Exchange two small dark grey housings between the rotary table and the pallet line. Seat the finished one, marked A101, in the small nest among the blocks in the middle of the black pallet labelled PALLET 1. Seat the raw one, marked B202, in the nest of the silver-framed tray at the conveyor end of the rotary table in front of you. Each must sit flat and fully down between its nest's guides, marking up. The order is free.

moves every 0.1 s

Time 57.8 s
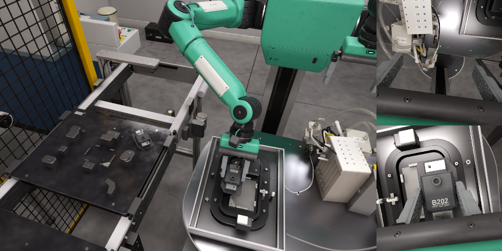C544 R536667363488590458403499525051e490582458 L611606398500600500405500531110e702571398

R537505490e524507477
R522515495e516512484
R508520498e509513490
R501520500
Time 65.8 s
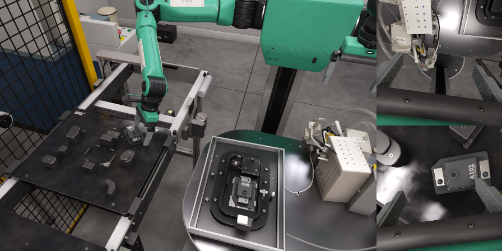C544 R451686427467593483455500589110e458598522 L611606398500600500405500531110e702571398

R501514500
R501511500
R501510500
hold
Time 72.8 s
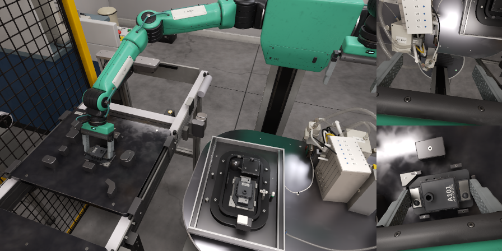C544 R412690406488593465405500532093e461607504 L611606398500600500405500531110e702571398

hold
hold
hold
hold
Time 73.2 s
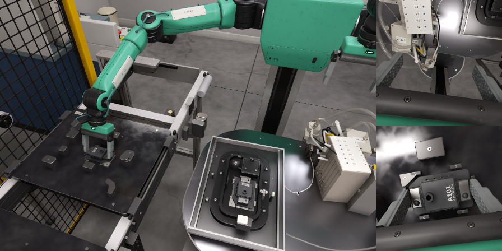C544 R412690406488593465405500532093e461607504 L611606398500600500405500531110e702571398

R502499501500500500514
R502499501500500500512
hold
hold
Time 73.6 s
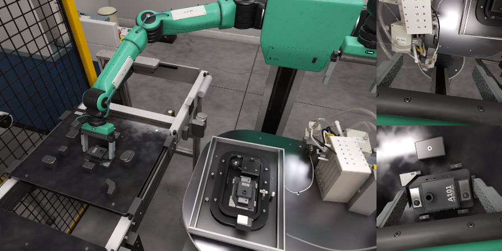C544 R413690406488593465405500532105e461607504 L611606398500600500405500531110e702571398

R501494501
R502486501
R503476503
R504466507
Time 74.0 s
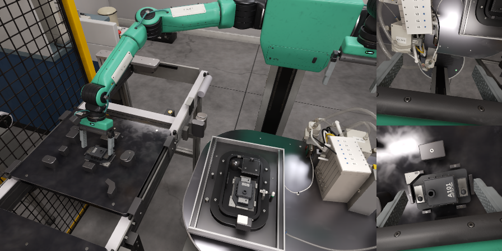C544 R413683407488593465405500532105e460605506 L611606398500600500405500531110e702571398

R505461512
R507462518
R508467520
R506474516
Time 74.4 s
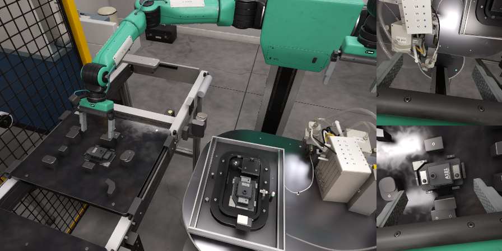C544 R415668415488593464405500532105e458599518 L611605398500600500405500531110e702571398

R504483510
R503492504
hold
hold
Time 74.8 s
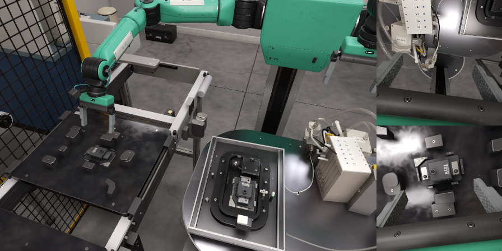C544 R416665416488593465405500532105e458598521 L611606398500600500405500531110e702571398

hold
hold
hold
hold
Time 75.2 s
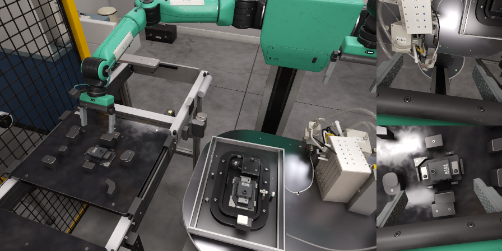C544 R416665416488593465405500532105e458598521 L611606398500600500405500531110e702571398

hold
hold
hold
hold
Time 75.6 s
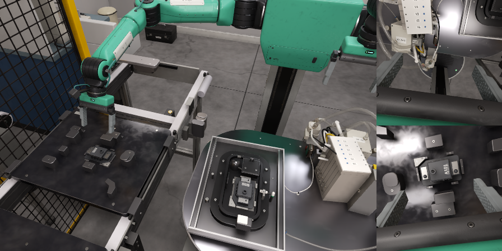C544 R416665416488593465405500532105e458598521 L611606398500600500405500531110e702571398

hold
hold
hold
hold
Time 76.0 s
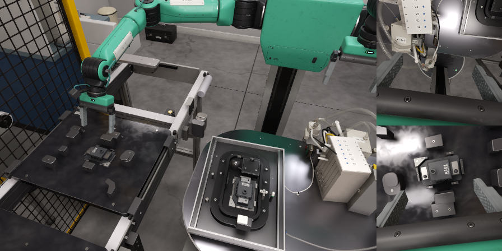C544 R416665416488593465405500532105e458598521 L611606398500600500405500531110e702571398

done
